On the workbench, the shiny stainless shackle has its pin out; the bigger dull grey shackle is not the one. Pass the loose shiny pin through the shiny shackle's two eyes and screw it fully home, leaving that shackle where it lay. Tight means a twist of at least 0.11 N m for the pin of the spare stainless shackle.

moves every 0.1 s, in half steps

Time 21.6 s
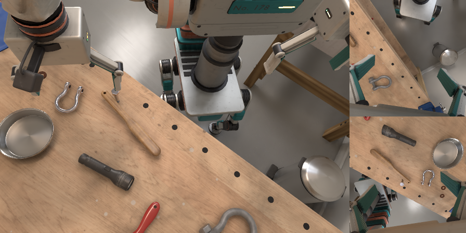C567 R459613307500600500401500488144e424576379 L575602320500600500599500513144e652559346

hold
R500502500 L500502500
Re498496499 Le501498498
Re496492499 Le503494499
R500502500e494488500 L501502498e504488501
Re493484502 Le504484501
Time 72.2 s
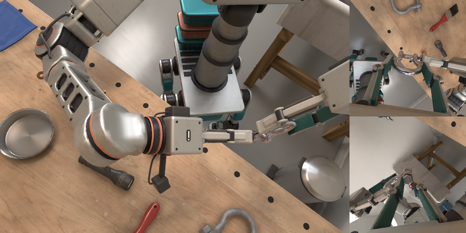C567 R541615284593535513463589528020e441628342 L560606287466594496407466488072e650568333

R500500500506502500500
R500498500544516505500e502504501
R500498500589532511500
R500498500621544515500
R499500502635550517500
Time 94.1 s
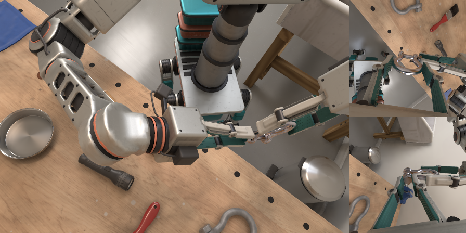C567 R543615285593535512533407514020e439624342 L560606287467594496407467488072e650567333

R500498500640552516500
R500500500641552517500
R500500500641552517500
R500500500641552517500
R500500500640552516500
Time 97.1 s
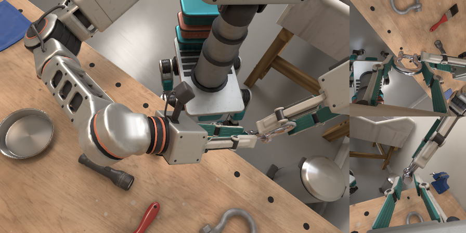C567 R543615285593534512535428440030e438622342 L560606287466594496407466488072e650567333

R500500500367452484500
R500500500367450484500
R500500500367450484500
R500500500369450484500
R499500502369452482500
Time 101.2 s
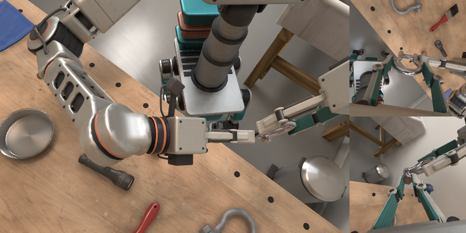C567 R543615285593535513537415463020e439623342 L560606287467594496407466488072e650567333

R500500500637550517500
R500500500635550517500
R500500500635552517500
R499500502635552517500
R500498500635550517500
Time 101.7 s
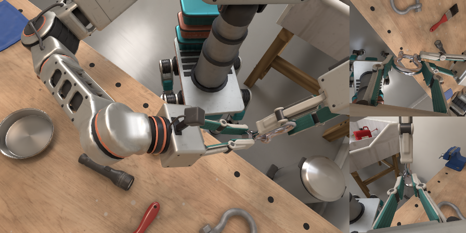C567 R543615285593535512516492402020e437620342 L560606287467594496407466488072e650567333

R500498500636550515500
R502500501633550516500
R500500500617544513500
R500500500595536511500
R500500500565524508500
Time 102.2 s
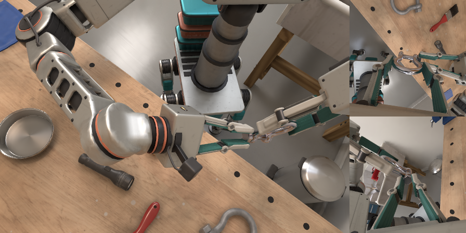C567 R543615285593535513484569429020e436617343 L560606287467594496407466488072e650567333

R501500498541516504500
R499500497522508503500
hold
hold
R501500498
R501500498500502500500
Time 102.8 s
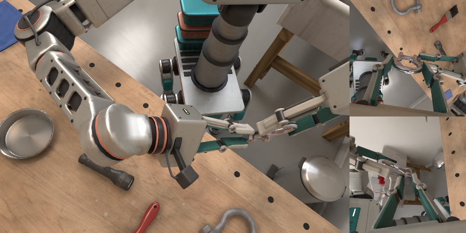C567 R543615285593535513480577440020e435616342 L560606287467594496407466487072e650567333

hold
hold
R499500497500502500515
R499500497500502500512
hold
hold
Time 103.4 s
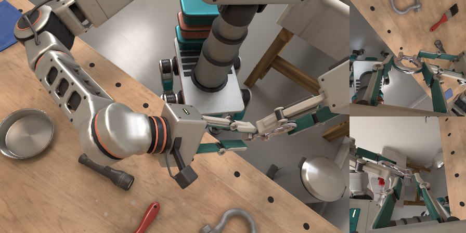C567 R543615285593535512479577440032e435616343 L560606287466594496407466488072e650567333

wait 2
R494498500
R482494498
R468488496e491498510
R456482495
R459484496492498498500 L500498500496508501500
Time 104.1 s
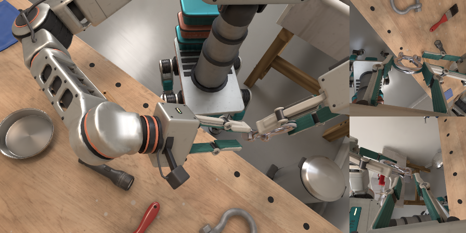C567 R539614284593535512479577440032e434616344 L560606287466594496407466488072e650568333

R473492498480492496500 L500498500492522500500
R491498501466486494500 L500498500485540500500
R499502502457484491500 L502498501478560497500
R503504503449482488500 L502498501473574498500
R503506505445482487500 L499498502470582497500
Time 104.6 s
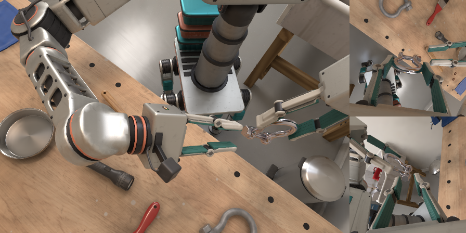C567 R535613284594533512489562422032e433617345 L560606287466594496408468521072e650567334

R503506505443480489517 L500498500470584497500
R503506505443480489500 L500498500470586497500
R503506505443482489537 L500498500470586497500
R503506505443482489500 L500498500470586497500
R503504505447484488524 L500498500468586496500
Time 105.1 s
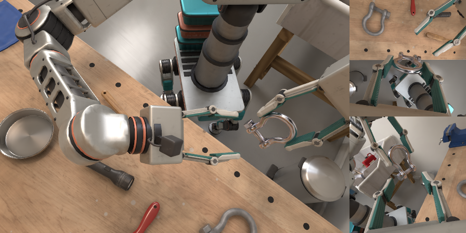C567 R536614285595529512505525403069e433620346 L560606287466594496438481577072e650565334

R503504503453486490500 L500498500468586496500
R518508503464490493500 L500498500471576497500
R542514507478494495500 L502498501479560500500
R552516508 L502498501485540500500
R540512506
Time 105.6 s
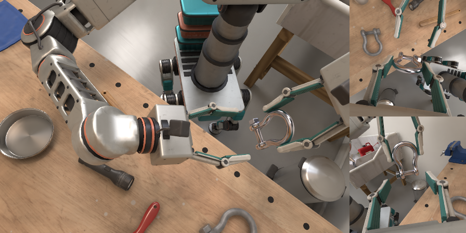C567 R541616286595527513513501401087e435624346 L560606287466594496484499599072e651564335

hold
hold
hold
hold
R518504502500500494503
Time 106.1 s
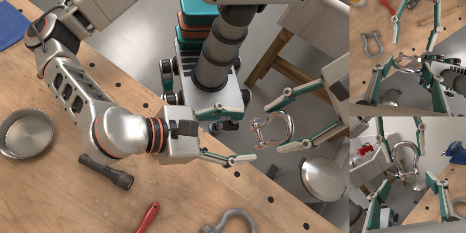C567 R544617286595527513513501401087e436624345 L560606287466594495487500599072e651564335

R534510504502500488503
R544512505502500488503
R541510504500500492495
R530506505
R520504504
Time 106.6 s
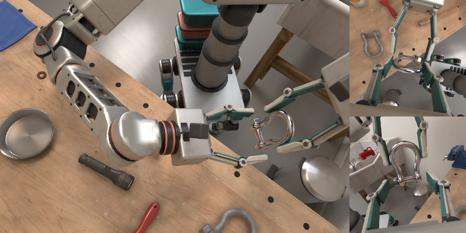C567 R551619287597521513513501401090e440629344 L560606287466594495487500599072e651564335

R512502502500500500505
R508502500500500500490
hold
R502500501500500500460
R500500500500500500460
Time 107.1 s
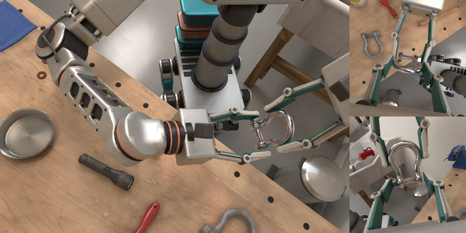C567 R553619287597521513513501401067e440630344 L560606287466594495487500599072e651564335

R500500500500500500460
R500500500500500500490
R500500500500500500490
R499500502500500500490
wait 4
L500498500500500500531
hold
hold
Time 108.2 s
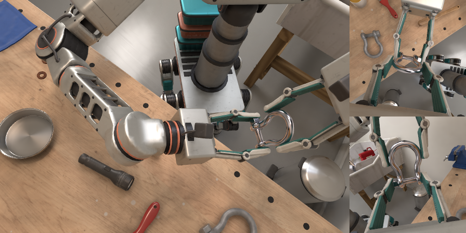C567 R552619288597521513513501401066e440630344 L560606287466594495487500599073e651564335

hold
hold
hold
R490496499
R471492499
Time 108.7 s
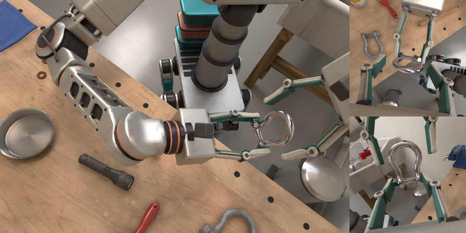C567 R552620288597521513513501401066e440629344 L560606287466594495487500599104e651564335

R439492502
R402492512
R380496521480494504500
R377498531442484511500
R384500537409472518500
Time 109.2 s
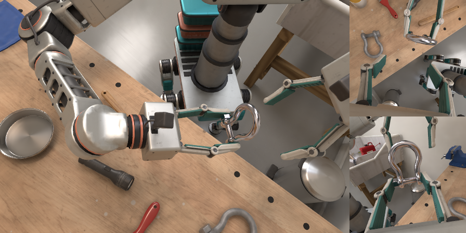C567 R533619290596525513516489402066e430624353 L560606287466594495487500599104e651564335

R388506543390464523500
R387510547384454523500
R383514552385448525500
R380518555387440526500
R379522559392434525500
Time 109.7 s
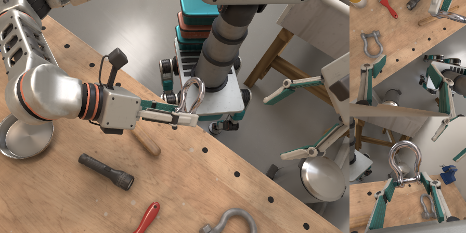C567 R509621299586550511548429449066e418610366 L560606287466594496487500599104e651564335

R380528561396428526500
R380530563400424525500
R379534565404418527500
R380536570408412528500
R382540570413406530500
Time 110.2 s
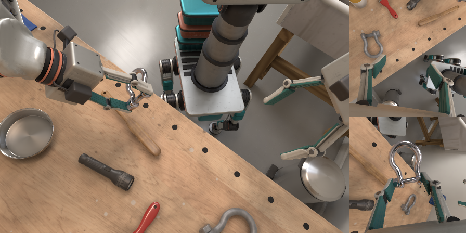C567 R484628312569572508565433537066e410591385 L560606287466594496487500599104e651564335

R386542569419402531500
R389546568425398531500
R393550567432394531500
R398552565438392531500
R403554562444388533500
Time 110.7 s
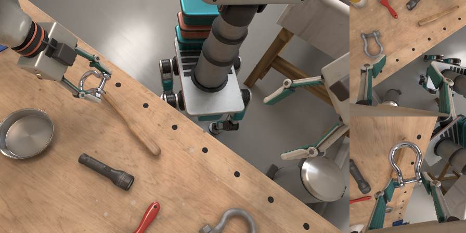C567 R461638326546589506521483596066e412571404 L560606287466594496487500599104e651564335

R411556558450386533500
R418560556456382534500
R425562552464380535500
R433564546470380537500
R443568541476380537500
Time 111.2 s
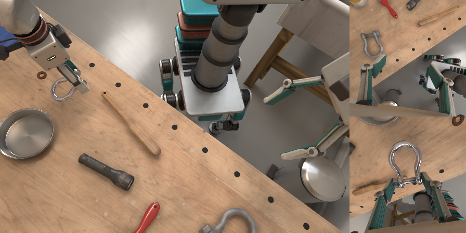C567 R444651337519598503441510580066e415561414 L560606287466594496487500599104e651564335

R451572535482382536500e509482505
R461576530491404531500
R473578521496440520500
R484570512
R492558506
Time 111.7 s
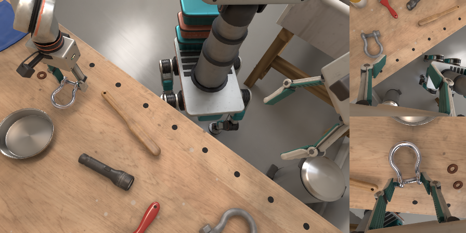C567 R436667342500600500405500531066e416560412 L560606287466594495487500599104e651564335

R497542503
R501530503498500499500
R500520500
R500512500
hold
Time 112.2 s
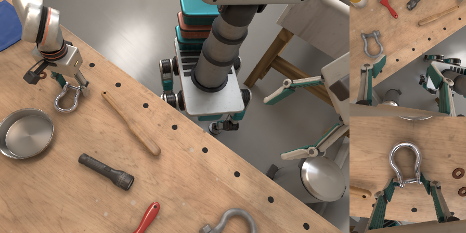C567 R436674342500600500405500531066e414563410 L560606287466594495487500599104e651564335

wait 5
R500498500
hold
hold
R500500500500500500518
hold
hold
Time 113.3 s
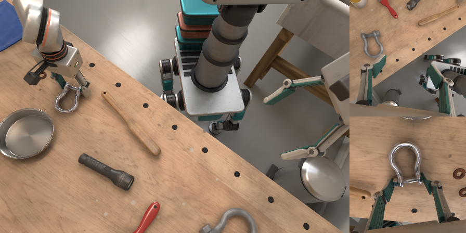C567 R436675342500600500405500531080e414563410 L560606287466594495487500599104e651564335

hold
hold
hold
R500492500
R500478500
R500456500
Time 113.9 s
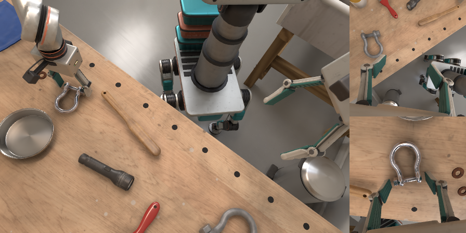C567 R436673343500600500405500531084e415562410 L560606287466594495487500599104e651564335

R500430500e513474531
R500404500500500500516 Le499506497
R502384501
R502384501500500500526
R502398501
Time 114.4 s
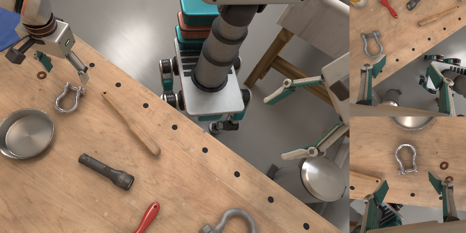C567 R436652342499600499405499531109e419555418 L560606287466594496487500599104e651565334

R500426500
R500460500
R500484500
hold
hold
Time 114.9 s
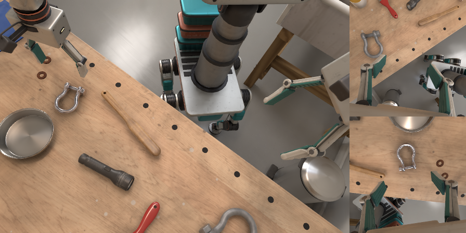C567 R436645343499600499405500531110e421551421 L560606287466594495487500599104e651565334

hold
hold
hold
hold
hold
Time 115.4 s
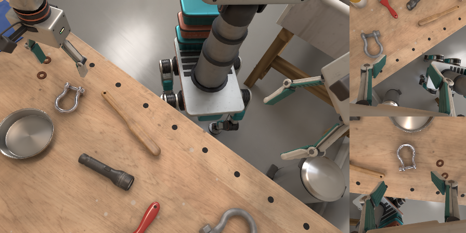C567 R436645343499600500405500531110e421551421 L560606287466594495487500599104e651565334

hold
hold
hold
hold
hold
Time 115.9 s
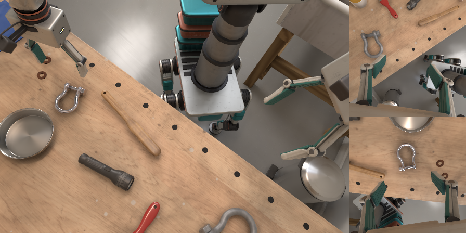C567 R436645343499600500405500531110e421551421 L560606287466594495487500599104e651565334

done
